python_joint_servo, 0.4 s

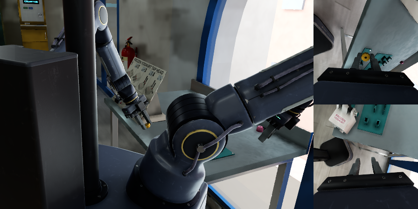R joints 61 41 50 94 -30 55 -76, 476 -339 174, 14 40 -91, 94 -33 0, 34. L joints -3 55 -17 90 48 33 22, 565 145 75, 22 -46 -86, 89 -26 37, 27. Torso joints 589. Base. Camera -426 -328 563, 86 37 -34, 41 -91 4
right.servo_j([1.070, 0.709, 0.880, 1.633, -0.519, 0.954, -1.318])
right.gripper.move(0.034)
left.servo_j([-0.052, 0.966, -0.302, 1.564, 0.831, 0.569, 0.379])
left.gripper.move(0.027)
torso.move(0.589)
base.move(0.000, 0.000, 0.000)

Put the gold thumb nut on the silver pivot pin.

left.servo_j([0.245, 0.934, -0.005, 1.756, 1.210, 0.501, 0.236])
left.gripper.move(0.000)
